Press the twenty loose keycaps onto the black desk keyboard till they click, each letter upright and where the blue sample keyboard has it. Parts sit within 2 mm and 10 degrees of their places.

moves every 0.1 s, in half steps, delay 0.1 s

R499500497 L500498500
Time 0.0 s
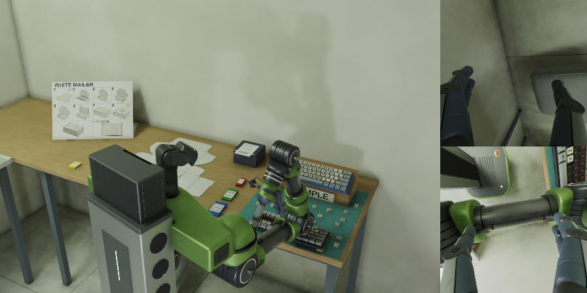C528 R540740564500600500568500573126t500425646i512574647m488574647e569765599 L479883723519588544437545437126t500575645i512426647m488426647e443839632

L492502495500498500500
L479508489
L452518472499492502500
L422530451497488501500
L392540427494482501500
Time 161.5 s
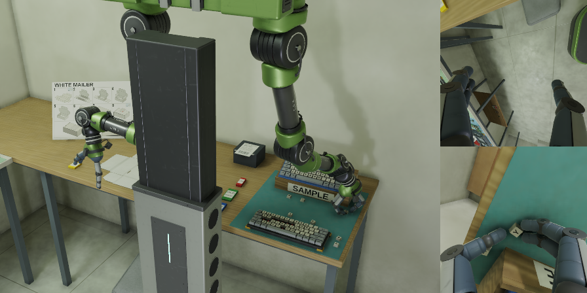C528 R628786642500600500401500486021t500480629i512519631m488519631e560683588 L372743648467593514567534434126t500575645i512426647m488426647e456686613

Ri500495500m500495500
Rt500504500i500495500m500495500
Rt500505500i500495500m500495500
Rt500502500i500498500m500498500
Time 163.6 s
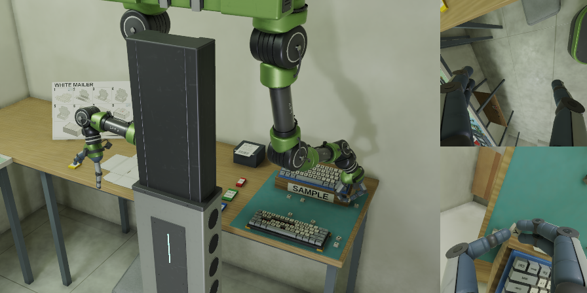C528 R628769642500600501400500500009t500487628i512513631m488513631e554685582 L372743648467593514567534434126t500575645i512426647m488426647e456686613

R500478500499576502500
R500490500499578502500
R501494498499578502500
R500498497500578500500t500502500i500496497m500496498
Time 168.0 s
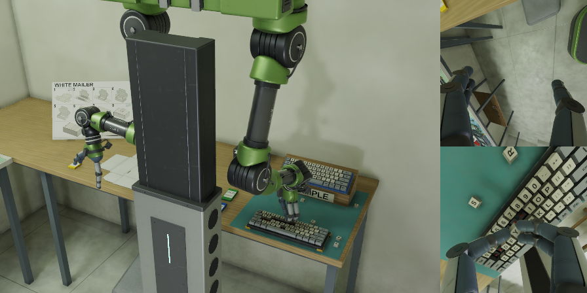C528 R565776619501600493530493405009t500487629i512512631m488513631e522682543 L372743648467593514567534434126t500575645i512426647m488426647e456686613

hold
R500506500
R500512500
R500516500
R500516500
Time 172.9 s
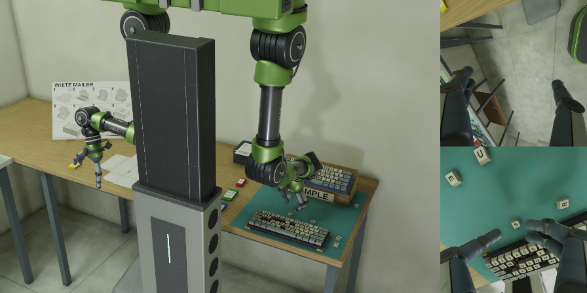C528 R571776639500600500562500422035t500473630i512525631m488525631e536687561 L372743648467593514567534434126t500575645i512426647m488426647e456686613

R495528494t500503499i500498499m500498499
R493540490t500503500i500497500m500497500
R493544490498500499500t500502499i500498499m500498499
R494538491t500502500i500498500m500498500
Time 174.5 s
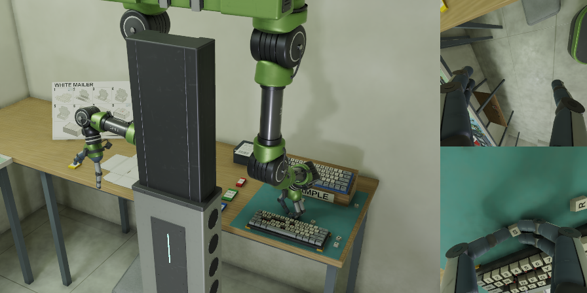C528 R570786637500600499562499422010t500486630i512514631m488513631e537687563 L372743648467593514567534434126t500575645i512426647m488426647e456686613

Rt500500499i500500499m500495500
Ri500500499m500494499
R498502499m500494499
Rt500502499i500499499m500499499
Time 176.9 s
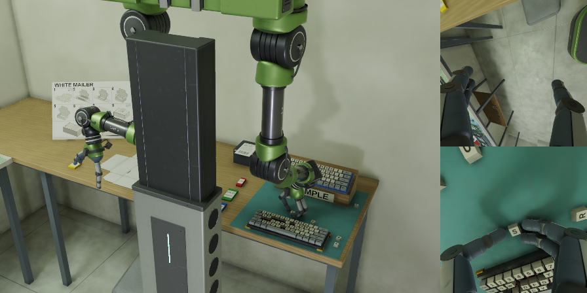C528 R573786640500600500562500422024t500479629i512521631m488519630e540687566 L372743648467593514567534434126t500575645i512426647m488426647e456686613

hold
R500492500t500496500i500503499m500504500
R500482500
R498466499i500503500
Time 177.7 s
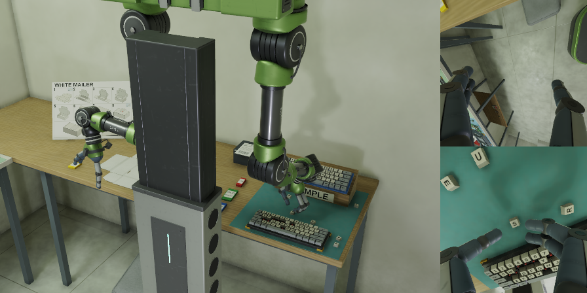C528 R573779640500600500562500422034t500474629i512525631m488525630e538687563 L372743648467593514567534434126t500575645i512426647m488426647e456686613

hold
R500492500
hold
hold
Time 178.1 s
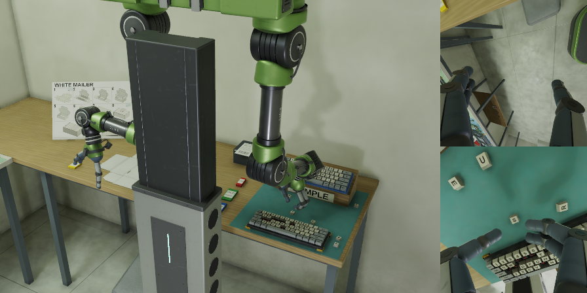C528 R573776640500600500562500422034t500474629i512525631m488525630e537687562 L372743648467593514567534434126t500575645i512426647m488426647e456686613

hold
R500500500500510500500
R500500500500526500500
R502500501500550500500
R502502504500566500500
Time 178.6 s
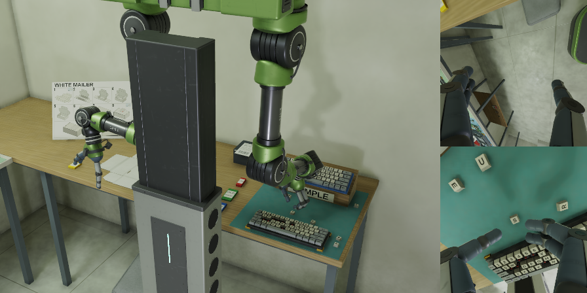C528 R573776640500600500558500419034t500474629i512525631m488525630e536687562 L372743648467593514567534434126t500575645i512426647m488426647e456686613

R500504503502566501500
R499504504502554501500
hold
R500502500501516498500
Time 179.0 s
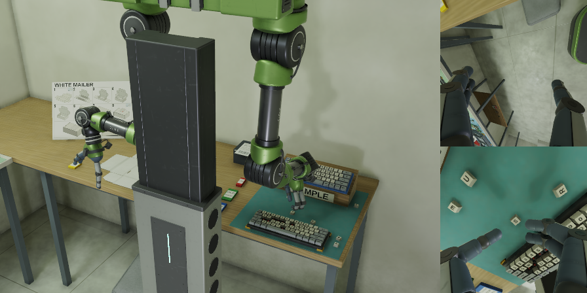C528 R573776641499600500527500404034t500474629i512525631m488525630e534686558 L372743648467593514567534434126t500575645i512426647m488426647e456686613

hold
hold
hold
hold
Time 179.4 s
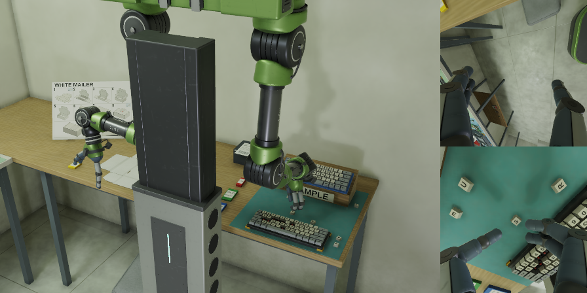C528 R573777641500600500521500402034t500474629i512525631m488525630e534686557 L372743648467593514567534434126t500575645i512426647m488426647e456686613

hold
R500512500t500501500i500499500
R500528500500502500500t500503499i500497499m500498500
R500540500t500505500i500495500m500495500
R501544498500504500500i500495500
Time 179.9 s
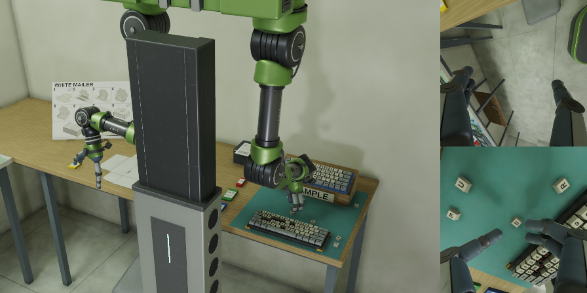C528 R573779642500600500520500402031t500475629i512524630m488524630e535686558 L372743648467593514567534434126t500575645i512426647m488426647e456686613

R501538498t500500501i500500501m500500501
R501530498t500502499i500498499m500498499
Rt500502500i500498500m500498500
Rt500502499i500498499m500498499
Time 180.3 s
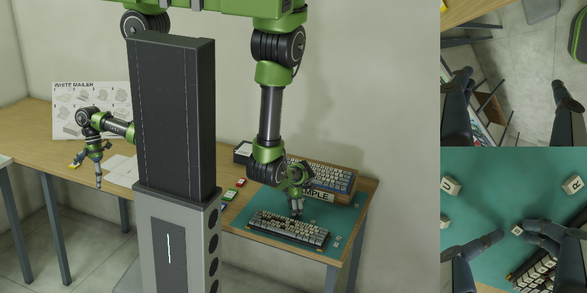C528 R573785641500600500519500402025t500478629i512521630m488521630e536687561 L372743648467593514567534434126t500575645i512426647m488426647e456686613

R498502499t500504498i500497499m500497499
Rt500503500i500497500m500497500
Rt500504501i500496501m500496501
Ri500496501m500496501
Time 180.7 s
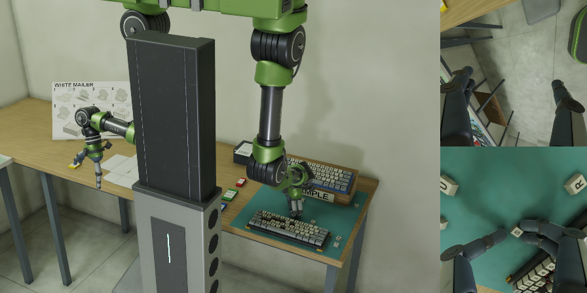C528 R573786641500600500519500402018t500482628i512518630m488518630e536687561 L372743648467593514567534434126t500575645i512426647m488426647e456686613

Rt500504501i500495501m500496501
Rt500505500i500495500m500495500
Rt500505500i500495500m500495500
Rt500500499i500499499m500499499
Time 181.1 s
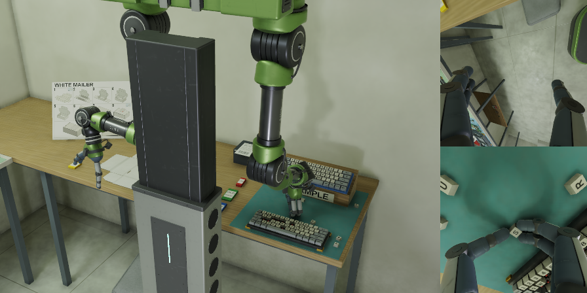C528 R573786642500600500519500402010t500486630i512513631m488514631e537687561 L372743648467593514567534434126t500575645i512426647m488426647e456686613

Rt500502498i500498498m500498498
Rt500504497i500496497m500497497
Ri500497498m500497498
hold
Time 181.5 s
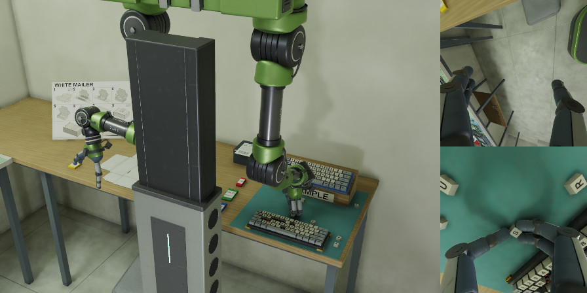C528 R573786641500600500519500402010t500486629i512513630m488514630e536687561 L372743648467593514567534434126t500575645i512426647m488426647e456686613

hold
R501498498
R500494497497500500500
R500484497
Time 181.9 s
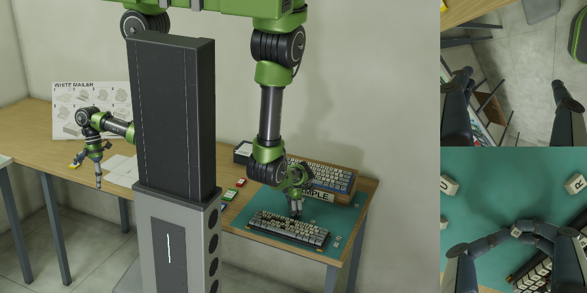C528 R573786641500600500519500402009t500487628i512512630m488513630e536687561 L372743648467593514567534434126t500575645i512426647m488426647e456686613

R495472494
R480462483498496499500
R458458470498494499500
R429460448496490499500
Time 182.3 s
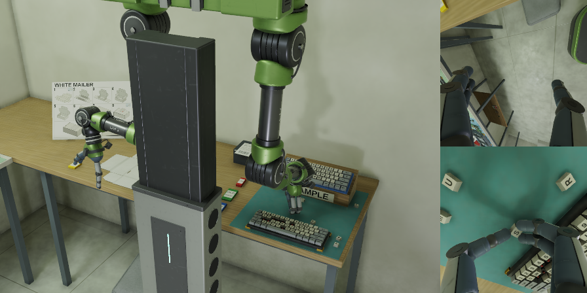C528 R571781640500600499520499402009t500487628i512512630m488514630e535687559 L372743648467593514567534434126t500575645i512426647m488426647e456686613

R404466431494488498500
R393476423491488499500
R397486423491488499500
R419494439
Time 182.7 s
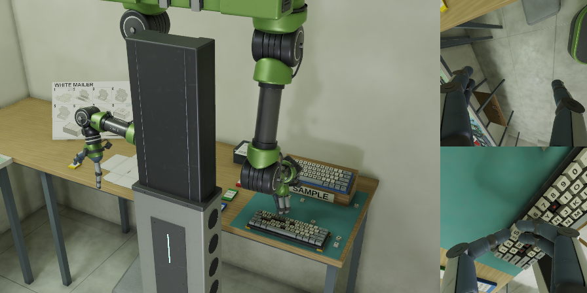C528 R557776630502600495526495403009t500487628i512512630m488514631e531684545 L372743648467593514567534434126t500575645i512426647m488426647e456686613

R443498456497492500500
R468500477
Rt500502500m500496498
R495500496
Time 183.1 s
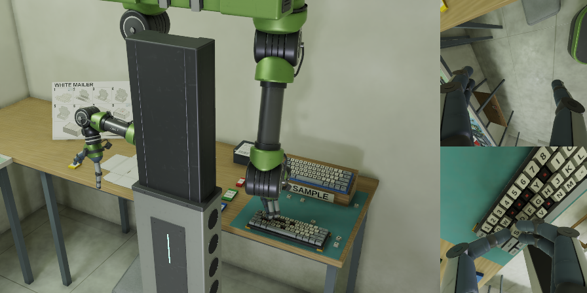C528 R547776623502600493530493405009t500487628i512512630m488514631e532681535 L372743647467593514567534434126t500575645i512426647m488426647e456686613

hold
hold
R500504497
R498510499
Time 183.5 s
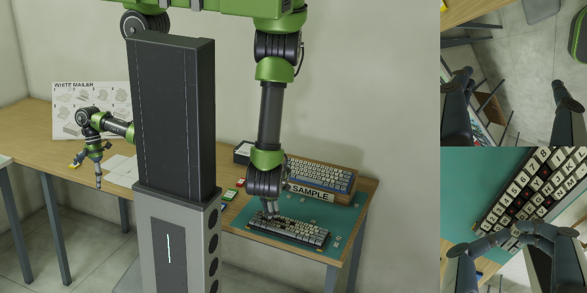C528 R547776623502600493530493405009t500487629i512512630m488514631e532681535 L372743648467593514567534434126t500575645i512426647m488426647e456686613

R498514499500502500500
R498516499
R500514500
R500510500t500502499i500498499m500497498
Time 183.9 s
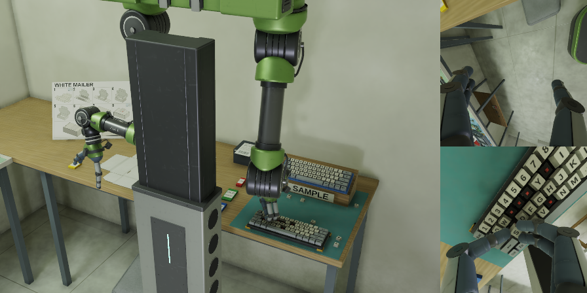C528 R547778622502600493529493405009t500487629i512512630m488514631e533681535 L372743648467593514567534434126t500575645i512426647m488426647e456686613

Rt500501500i500499500m500499500
Rt500499500i500501500m500501500
Rt500498500i500502500m500502500
Rt500496500i500504500m500504500
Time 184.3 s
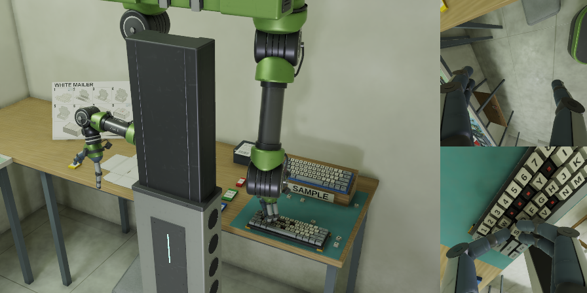C528 R547779623502600493529493405010t500486629i512513631m488514631e533681536 L372743648467593514567534434126t500575645i512426647m488426647e456686613

Rt500496500i500504500m500504500
Rt500496500i500504500
Rm500501500
hold
R500494500
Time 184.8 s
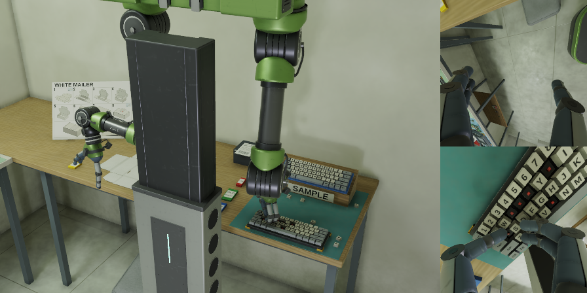C528 R547779623502600493529493405019t500481629i512518631m488518631e533681536 L372743648467593514567534434126t500575645i512426647m488426647e456686613

R500490500
R501490498
hold
hold
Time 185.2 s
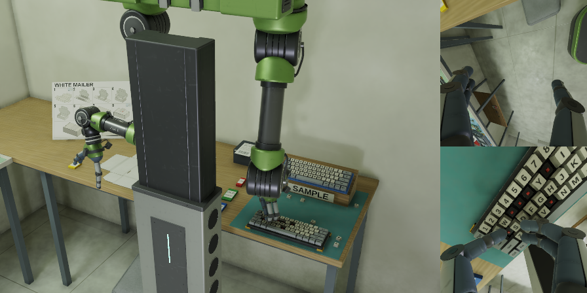C528 R547778623502600493529493405020t500481629i512518631m488518631e533681535 L372743648467593514567534434126t500575645i512426647m488426647e456686613

hold
R501498491498500499500
R506498482496500499500
R506500475494500498500
R507502473494500498500
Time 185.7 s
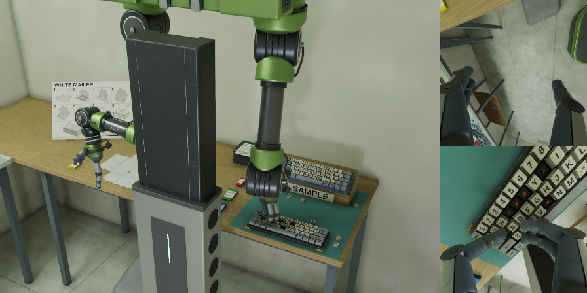C528 R547778621502600492529492405020t500481629i512518631m488518631e533681535 L372743648467593514567534434126t500575645i512426647m488426647e456686613

R505508479
R504512488
R502512497
R500510500
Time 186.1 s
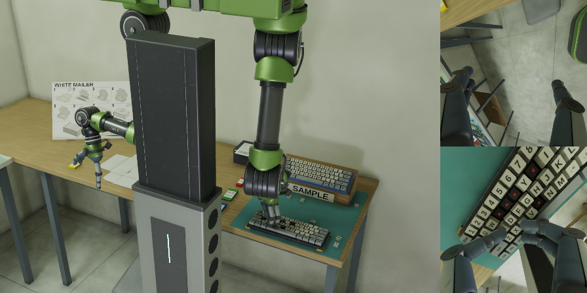C528 R548779618503599490529489405020t500481629i512518631m488518631e531680534 L372743648467593514567534434126t500575645i512426647m488426647e456686613

R500506500
hold
Rt500498502
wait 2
R516494502500494500500t500493502i500504500m500504500
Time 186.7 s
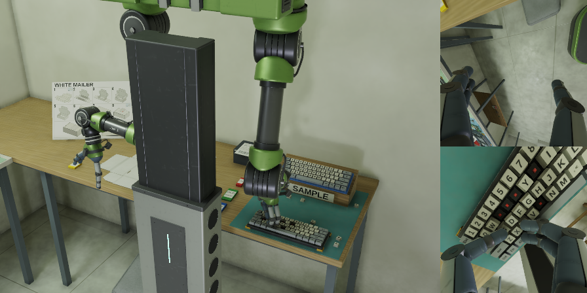C528 R548779618503599490529490405019t500482628i512518631m488518631e532680534 L372743648467593514567534434126t500575645i512426647m488426647e456686613

R535488506502488501500t500492502
R572482513503476502500t500488502i500506500m500506500
R605480519506464502500t500494500
R636484527509452504500t500498500i500503500
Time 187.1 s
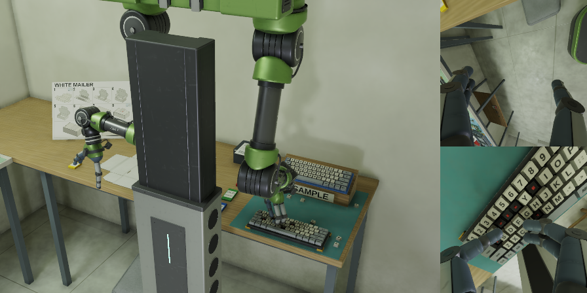C528 R555778619503600491536491407032t500473631i512523631m488523631e528681537 L372743648467593514567534434126t500575645i512426647m488426647e456686613

R653492531511446505500t500502499
R657496532510446507500
R648498528508448506500
R618498521505460504500
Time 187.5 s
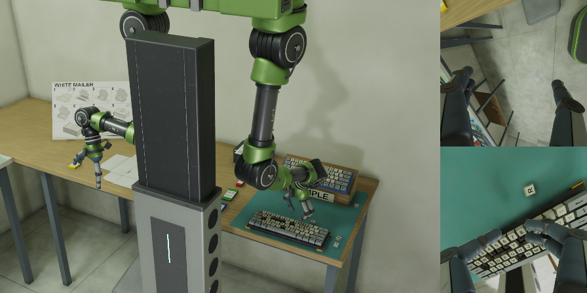C528 R578776624502600498561497421034t500473630i512525631m488524631e528686556 L372743648467593514567534434126t500575645i512426647m488426647e456686613

R584498514503470502500
R545498506
R522496501
R506498499
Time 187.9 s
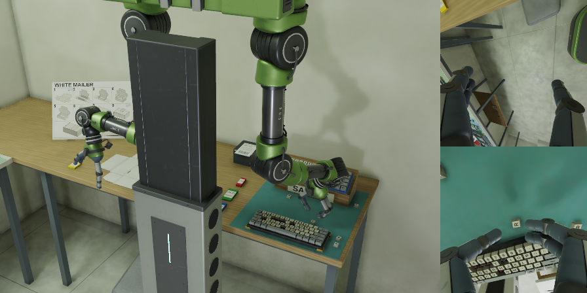C528 R592776627500600500573500432034t500474630i512525631m488525631e540687567 L372743648467593514567534434126t500575645i512426647m488426647e456686613

hold
hold
hold
R498514496t500502499i500499499m500498499
R493528493t500503499i500497499m500497499
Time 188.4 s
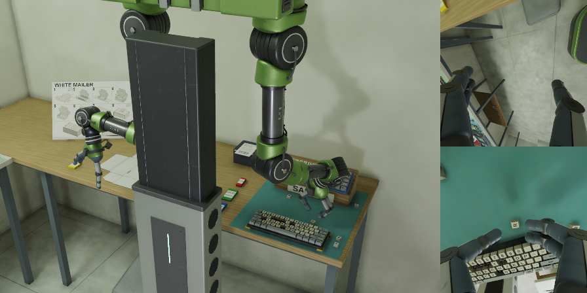C528 R592776627500600500574500432034t500474630i512525631m488525631e541687568 L372743648467593514567534434126t500575645i512426647m488426647e456686613

R491540489t500501500i500499500m500499500
R491544489t500502499i500498499m500498499
R494540491t500501500i500500501m500499500
R496532495t500503499i500498499m500498499
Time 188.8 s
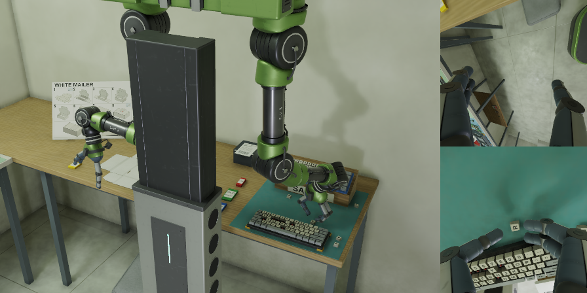C528 R591782625500600500574500432030t500476629i512523630m488523630e542687568 L372743648467593514567534434126t500575645i512426647m488426647e456686613

Rt500503499m500498499
Rt500500501i500499500m500499500
Ri500500501m500501501
Rt500502501i500497501m500497501
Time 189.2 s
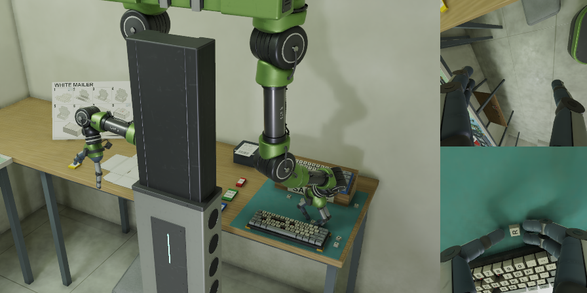C528 R591786625500600500574500432026t500478628i512522630m488521630e543687569 L372743648467593514567534434126t500575645i512426647m488426647e456686613

Rt500504501i500496501m500496501
Rt500505500i500495500m500495500
Rt500505500i500495500m500495500
Rt500505500i500495500m500495500
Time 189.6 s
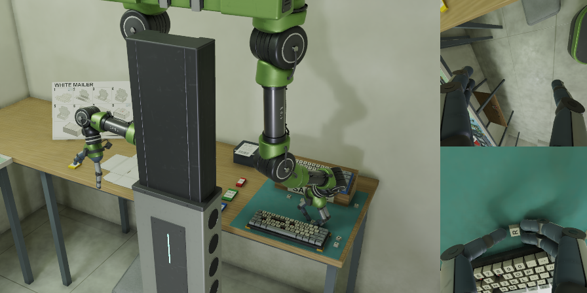C528 R591786625500600500574500432019t500481630i512518631m488517631e543687569 L372743648467593514567534434126t500575645i512426647m488426647e456686613

Rt500505500i500495500m500495500
Rt500505500i500495500m500495500
Rt500505500i500495500m500498500
Rt500501499i500499499m500499499
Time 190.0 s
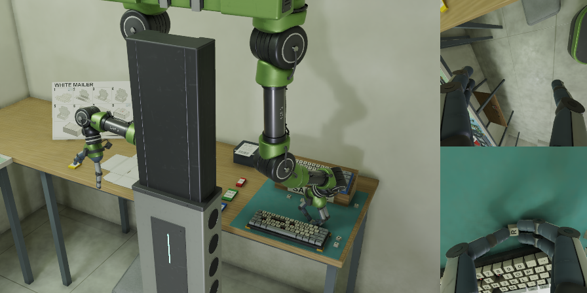C528 R591786625500600500574500432010t500486630i512513631m488513631e543687569 L372743648467593514567534434126t500575645i512426647m488426647e456686613

Rt500503498i500497498m500497498
R500502500t500503497
Rt500504498i500496498m500496498
hold
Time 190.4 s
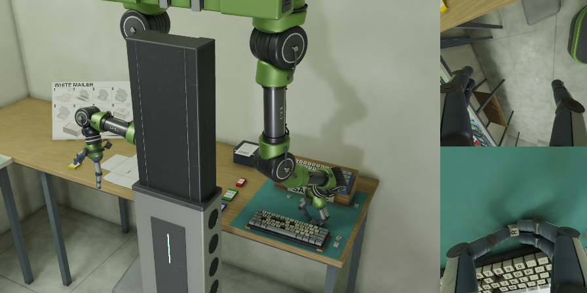C528 R591786625500600500574500432009t500487629i512513631m488513631e543687569 L372743648467593514567534434126t500575645i512426647m488426647e456686613

Rt500503499
hold
hold
R502500501502500501500
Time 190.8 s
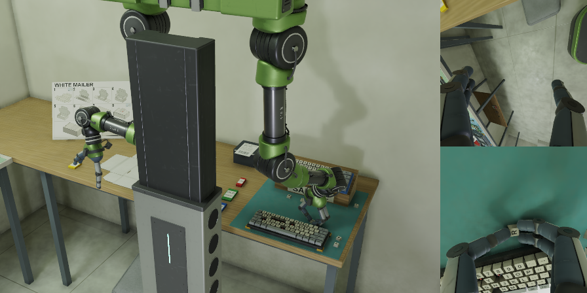C528 R591786625500600500574500432009t500487629i512513631m488513631e543687569 L372743648467593514567534434126t500575645i512426647m488426647e456686613

R505500504
R510500510
R512500514
R512500514
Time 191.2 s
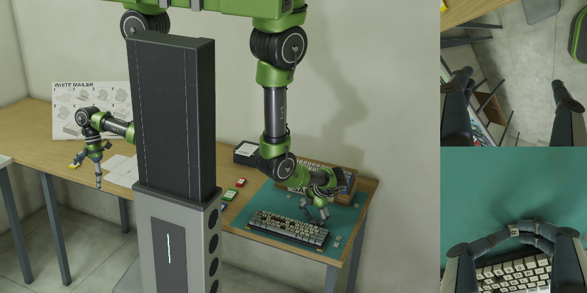C528 R592786626500600500574500432009t500487629i512513631m488513631e544687570 L372743648467593514567534434126t500575645i512426647m488426647e456686613

R509500511
R507500507
R503502502t500502499i500497498
R500502500t500501500i500499500m500499500
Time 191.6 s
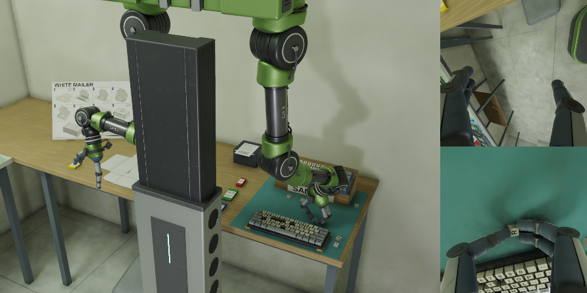C528 R593786628500600500574500432009t500487629i512513631m488513631e546687572 L372743648467593514567534434126t500575645i512426647m488426647e456686613

Rt500499500i500501500m500501500
Rt500498500i500503500m500503500
Rt500497500i500504500m500504500
Rt500496500i500505500m500505500
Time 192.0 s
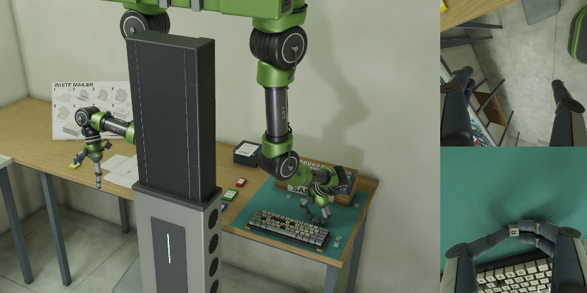C528 R593786628500600500574500432012t500485629i512515631m488515631e546687572 L372743648467593514567534434126t500575645i512426647m488426647e456686613

Rt500492500i500507500m500507500
hold
hold
hold
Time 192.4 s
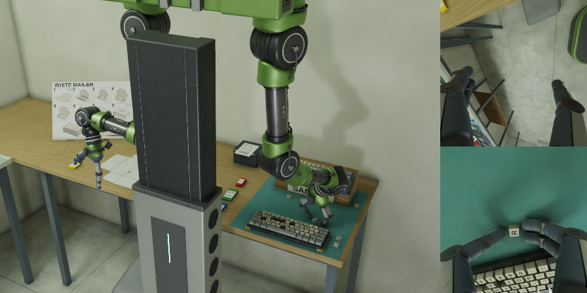C528 R593786628500600500574500432026t500478629i512521631m488521631e546687572 L372743648467593514567534434126t500575645i512426647m488426647e456686613

R498498499t500496500i500503499m500503499
R498488499
R500474497
R500460497i500501500m500501500
R501450498
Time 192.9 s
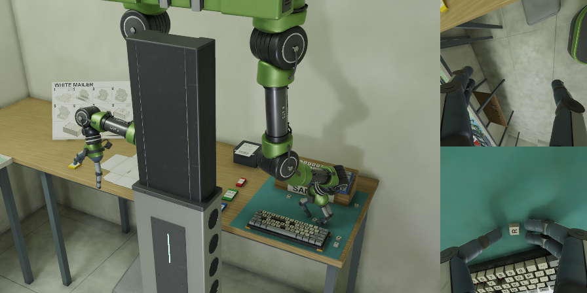C528 R593785628500600500574500432033t500474629i512524630m488524630e545687571 L372743648467593514567534434126t500575645i512426647m488426647e456686613

R500452500
R500462500
R498478499
hold
